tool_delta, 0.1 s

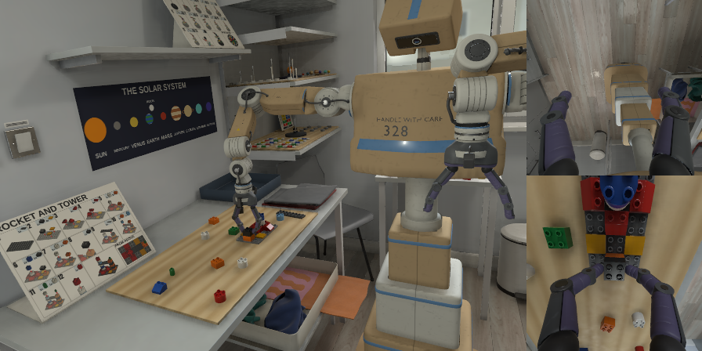R -108 535 1200, 0 100 1, 88 1 -47, 31, tips 0 -24 146, 0 24 146. L 397 311 699, 0 100 0, -88 0 48, 126, tips 0 75 146, 0 -74 147. Base. Camera 591, -3 27 96, 100 10 0

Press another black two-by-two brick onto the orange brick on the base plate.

R500500500500500500506t500496500i500502500 L500500500500500500500
